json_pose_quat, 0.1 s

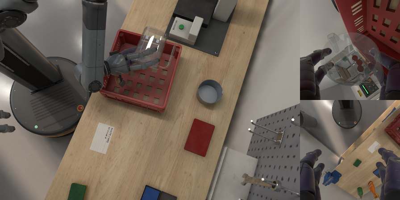R 450 51 433, 0 0 -100, 0 100 0, 151, tips 22 -87 176, 22 87 176, -22 87 176, -22 -87 176. L 325 636 182, -2 97 -25, -57 -22 -79, 105, tips 22 64 176, 22 -60 176, -22 -58 176, -22 63 176. Camera 715 472 1183, -20 9 -97, 41 91 0
{"right": {"position": [0.450, 0.051, 0.433], "rotation": [0.000, 0.000, 1.000, 0.000], "gripper": 0.151, "thumb": [0.022, -0.087, 0.176], "index": [0.022, 0.087, 0.176], "middle": [-0.022, 0.087, 0.176], "ring": [-0.022, -0.087, 0.176]}, "left": {"position": [0.325, 0.636, 0.182], "rotation": [0.580, -0.758, 0.229, 0.190], "gripper": 0.105, "thumb": [0.022, 0.064, 0.176], "index": [0.022, -0.060, 0.176], "middle": [-0.022, -0.058, 0.176], "ring": [-0.022, 0.063, 0.176]}}

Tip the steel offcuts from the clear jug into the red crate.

{"right": {"position": [0.449, 0.050, 0.433]}, "left": {"position": [0.312, 0.639, 0.172], "rotation": [0.561, -0.738, 0.273, 0.257], "gripper": 0.090, "thumb": [0.022, 0.042, 0.177], "index": [0.022, -0.017, 0.170], "middle": [-0.022, -0.018, 0.171], "ring": [-0.022, 0.019, 0.171]}}
